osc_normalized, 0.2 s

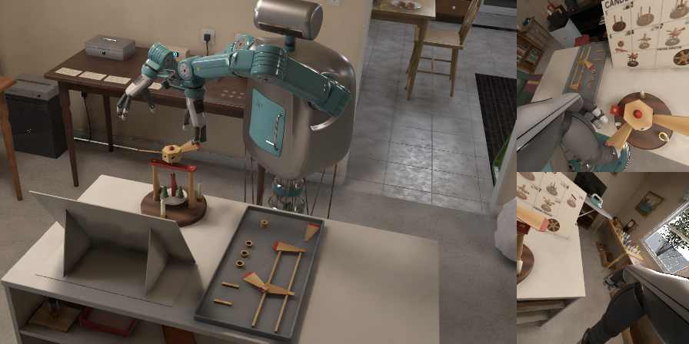R 484 -295 230, 0 0 -100, 100 0 0, 96, tips 15 -12 123, 21 106 124, 4 106 125. L 433 4 272, 3 -44 -90, 5 -90 44, 45, tips 15 -17 125, 21 -77 126, 4 -77 126. Base. Camera 1205 1465 1157, -50 -69 -53, -83 56 6

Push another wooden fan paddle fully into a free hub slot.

[0.000, 0.000, 0.000, 0.000, 0.000, 0.000, -1.00, 0.000, 0.000, 0.000, 0.000, 0.000, 0.000, 0.000, 0.000, 0.000, 0.003, 0.064, 0.044, 0.046, -0.038, -0.344, 0.07, 0.000, 0.000, 0.000, 0.000, 0.000, 0.000, 0.000, 0.000, 0.000, 0.000, 0.000, 0.000]
